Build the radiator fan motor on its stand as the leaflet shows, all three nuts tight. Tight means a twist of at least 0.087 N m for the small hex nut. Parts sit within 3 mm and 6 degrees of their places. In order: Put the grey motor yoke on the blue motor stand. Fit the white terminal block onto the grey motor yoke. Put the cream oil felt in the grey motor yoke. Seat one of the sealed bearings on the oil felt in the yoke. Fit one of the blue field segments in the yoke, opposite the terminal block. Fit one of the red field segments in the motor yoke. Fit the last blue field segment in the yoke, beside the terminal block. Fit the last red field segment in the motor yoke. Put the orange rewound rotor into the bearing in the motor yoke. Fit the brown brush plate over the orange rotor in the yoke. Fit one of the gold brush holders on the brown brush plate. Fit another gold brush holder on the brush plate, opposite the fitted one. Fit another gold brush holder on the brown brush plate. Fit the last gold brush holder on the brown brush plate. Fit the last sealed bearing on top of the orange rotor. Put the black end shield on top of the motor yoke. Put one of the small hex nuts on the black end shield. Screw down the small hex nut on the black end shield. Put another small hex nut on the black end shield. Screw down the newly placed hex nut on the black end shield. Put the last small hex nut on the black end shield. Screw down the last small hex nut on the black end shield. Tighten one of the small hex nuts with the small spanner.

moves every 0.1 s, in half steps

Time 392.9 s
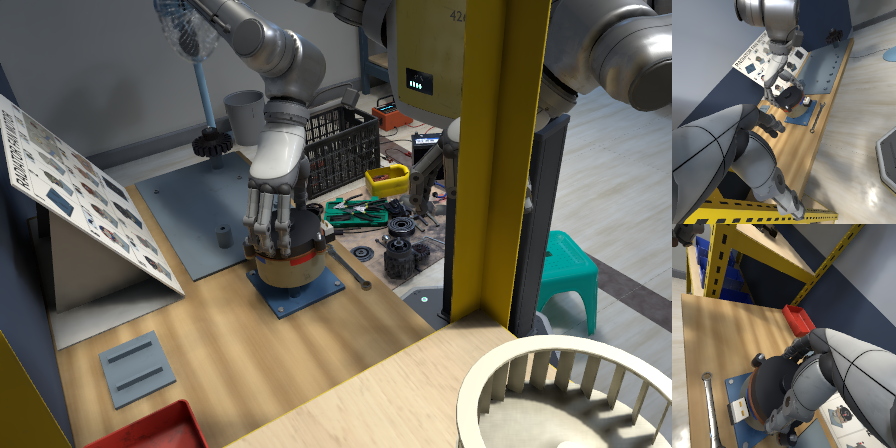C534 R479613416498600502468501405090t510498635i526601636m506606635r488603632e433524498 L539592394501600500599499484104t509510633i526388634m507388635r489457571e647530383

Rt500529501i498485501
Rt500529501r501496500
Rt500529501
Rt500529501
Rt500529501m501488501r501495501
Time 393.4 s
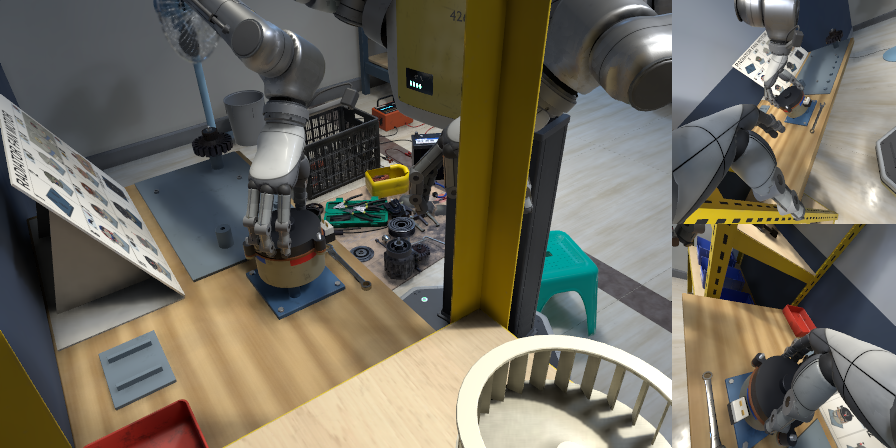C534 R479613416498600502468501405090t510498635i526601636m506606635r487603631e433524498 L539592394501600500599499484104t509510633i526388634m507388635r489457571e647530383

Rt500529501
Rt501529501
Rt501529501
Rt500529501r501496500
Rt500529501r502497500
Rt500529501i498484501r501496500
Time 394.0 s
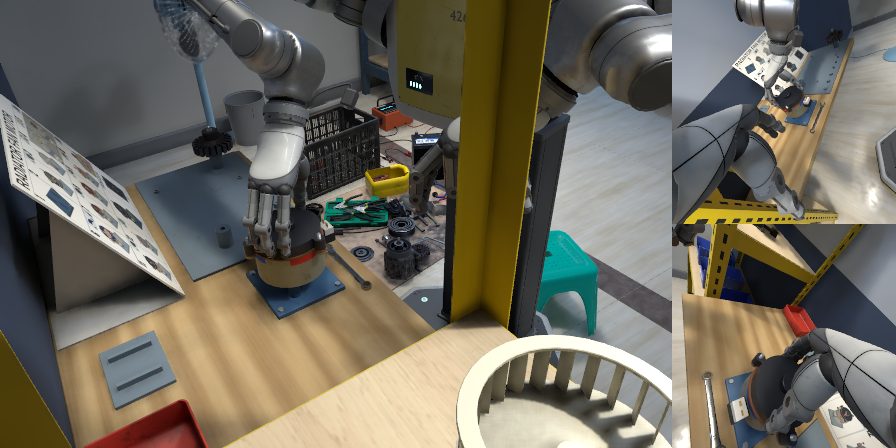C534 R479613416498600502468501405090t510498635i526601636m506606636r488603631e433524498 L539592394501600500599499484104t509510633i526388634m507388635r489457571e647530383

Rt500529501
Rt500529501i498485501r501496500
Rt501529501
Rt501530501
Rt501529501r501495501
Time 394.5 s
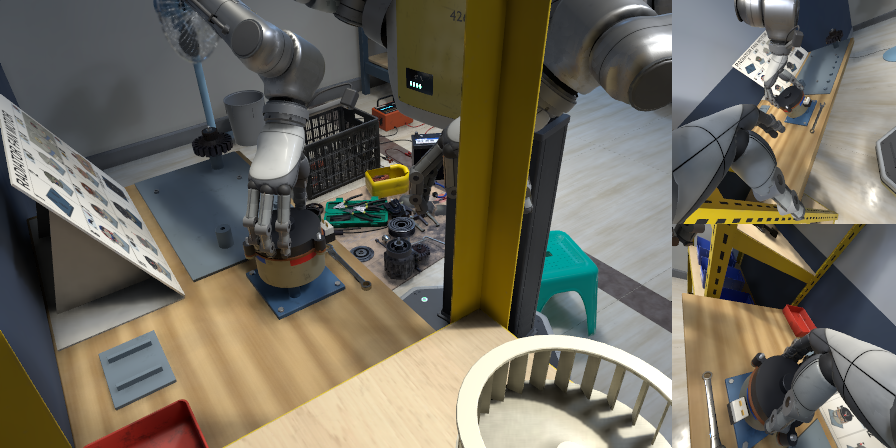C534 R479613416498600502468501405090t510498635i526601636m506606636r487603631e433524498 L539592394501600500599499484104t509510633i526388634m507388635r489457571e647530383

Rt500529501
Rt501529501
Rt501529501r502496500
Rt500516502i499492501m500494500r501498500
Rt500501500i500501500m500499500r501501500
Rt500499500i500502500m500501500r500502500
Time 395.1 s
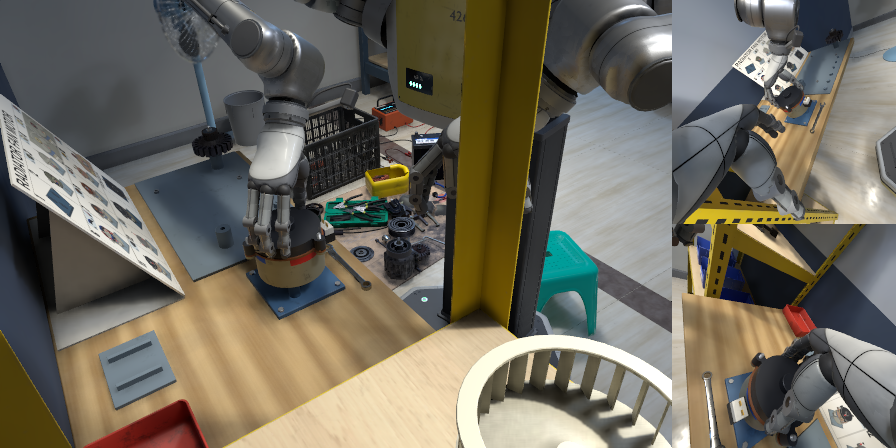C534 R478613416498600502468501405092t510497634i526602636m506606636r487603632e433524498 L539592394501600500599499484104t509510633i526388634m507388635r489457571e647530383

Rt500499500i500502500m500501500r500502500
Rt500499500i500502500m500501500r500502500
Rm500501500r500502500
Rt500498499i499502500m500503500r501505500
Rt499494497i499509497m501506498r501510498
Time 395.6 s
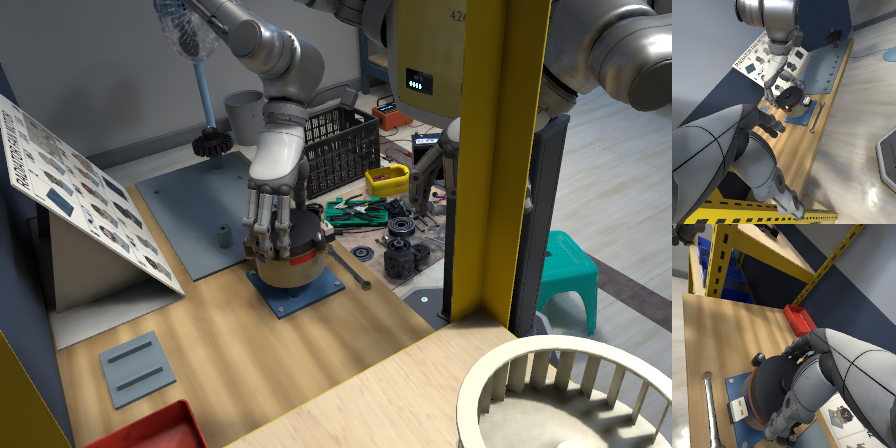C534 R478613416498600502469501405101t509492633i526607636m506611635r487609631e433524498 L539592394501600500599499484104t509510633i526388634m507388635r489457571e647530383

Rt499489495i499512495m501509496r501512496
Rt499492496
Ri499506498m500505498
Rr501502499
hold
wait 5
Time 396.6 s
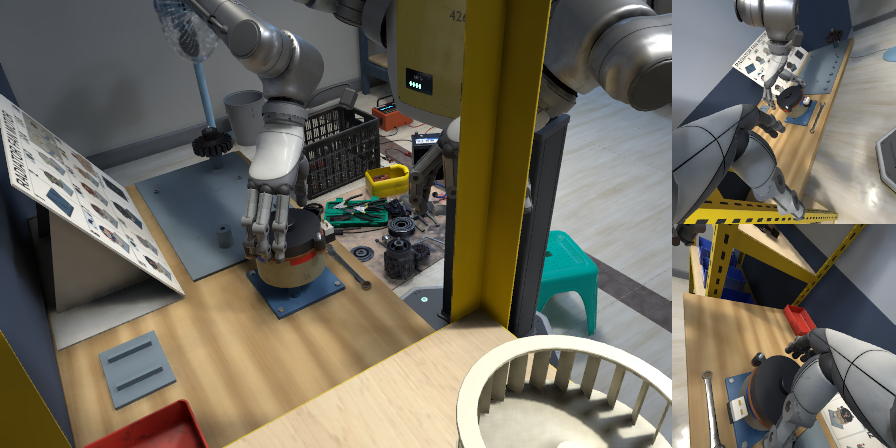C534 R478613416498600502469501405104t508483629i525620631m506620632r489620627e433524498 L539592394501600500599499484104t509510633i526388634m507388635r489457571e647530383

R500484502
R501468504
R501462504
R501464504
R498468509500502500500
